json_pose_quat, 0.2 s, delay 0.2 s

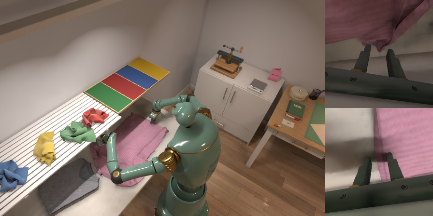R 520 -184 797, 13 12 -98, -13 99 10, 32. L 662 289 863, 59 -1 -81, 29 94 20, 33. Base. Camera -226 936 2302, 36 -61 -70, -82 -57 8
{"right": {"position": [0.520, -0.184, 0.797], "rotation": [0.069, -0.062, 0.994, 0.057], "gripper": 0.032}, "left": {"position": [0.662, 0.289, 0.863], "rotation": [0.305, 0.169, 0.936, 0.052], "gripper": 0.033}, "base": [0.000, 0.000, 0.000]}

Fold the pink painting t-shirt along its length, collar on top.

{"right": {"position": [0.519, -0.175, 0.795], "rotation": [0.069, -0.061, 0.994, 0.057], "gripper": 0.016}}
